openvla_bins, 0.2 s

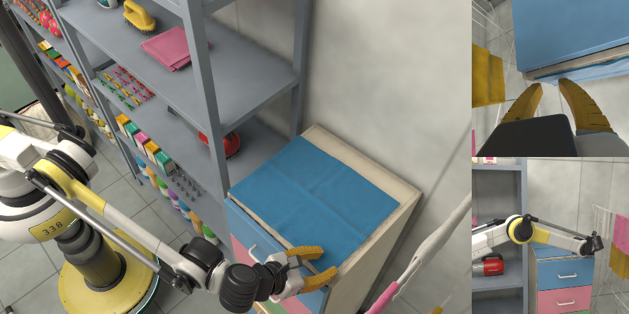R 216 253 913, 80 -3 59, -46 -66 59, 37. Camera 1927, -8 -63 -78

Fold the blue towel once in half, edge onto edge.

128 130 131 128 128 128 84
